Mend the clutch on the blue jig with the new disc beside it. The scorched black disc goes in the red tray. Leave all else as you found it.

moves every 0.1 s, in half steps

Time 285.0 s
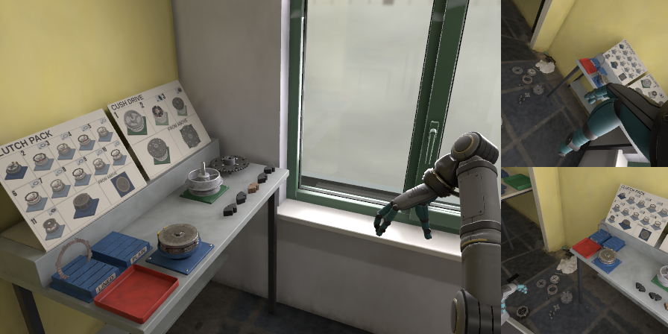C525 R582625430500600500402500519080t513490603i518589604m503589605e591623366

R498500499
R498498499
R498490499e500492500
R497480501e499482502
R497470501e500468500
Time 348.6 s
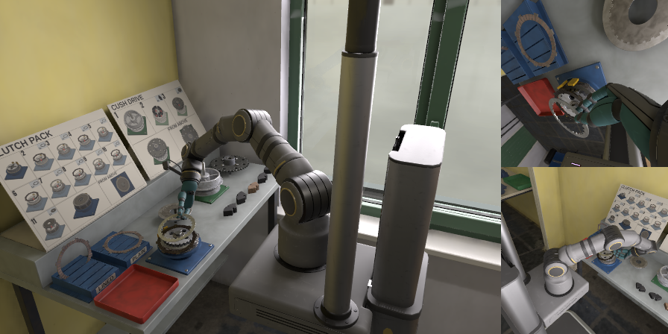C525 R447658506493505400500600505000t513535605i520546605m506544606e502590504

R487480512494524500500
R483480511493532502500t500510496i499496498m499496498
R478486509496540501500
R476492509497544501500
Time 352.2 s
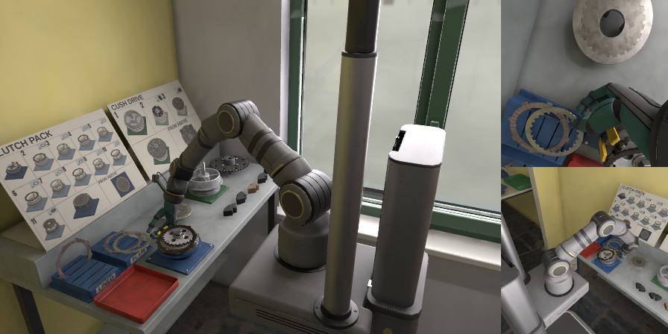C525 R424677510434545440534589530012t512527604i520552605m506552605e493580491

R522460521510500489500
R517452517510500489500
R515458512510500491500
R508472507
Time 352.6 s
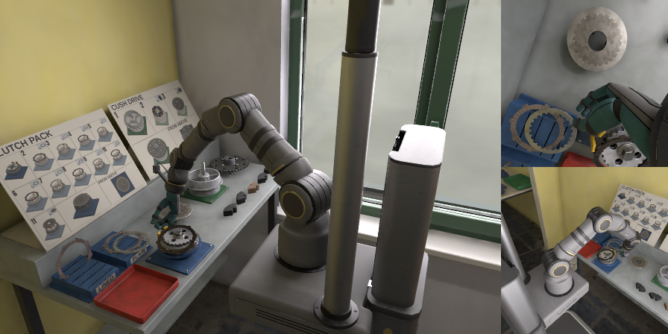C525 R427670513437552443539585535012t513527604i520551605m506552605e494575488

hold
R501494503
hold
hold
hold
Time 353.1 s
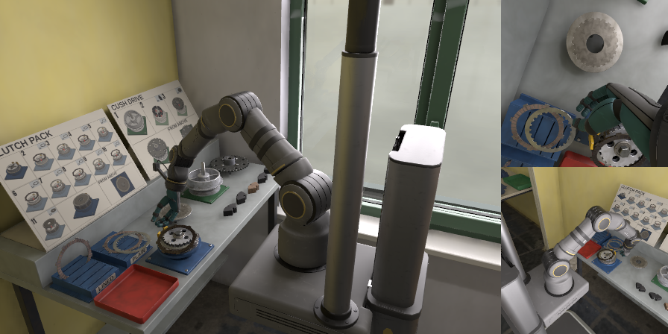C525 R427669513437553443540585536012t513527604i520551605m506552605e495574487

R501492496503486497500
R501480490508470496500
R502466482513448494500
R502454475515430493500
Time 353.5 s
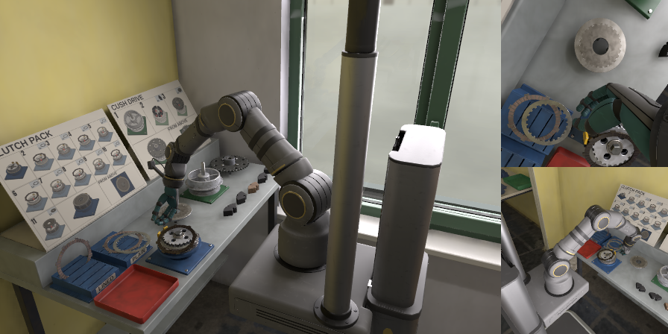C525 R428666511449557435534582546012t513527604i520551605m506552605e494573486

R502450471518418490500
R502450469520414490500
R504454465520414492500
R504460465518414496500
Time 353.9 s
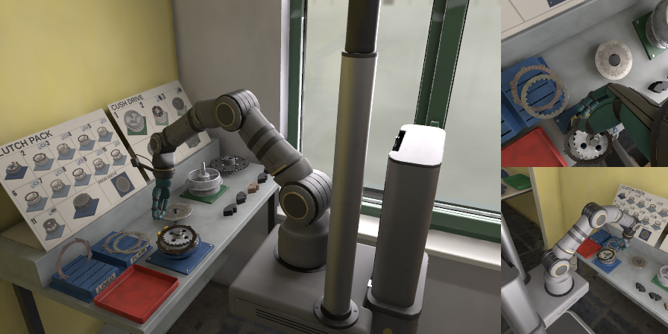C525 R429658505487567427510574566012t513527604i520551605m506552605e493572482

R504466465516414497500
R504472463515412499500
R504478463513412500500
R505484461512412502500
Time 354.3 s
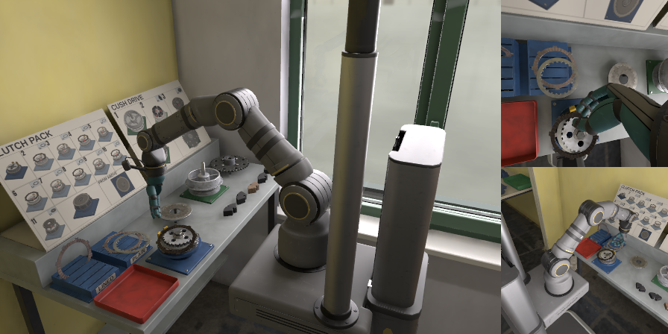C525 R431654499522573435475568569012t513527604i520551605m506552605e493570478

R505488461509412503500
R506490460506412502500
R506492460504410501500
R508494458503410499500e504494495
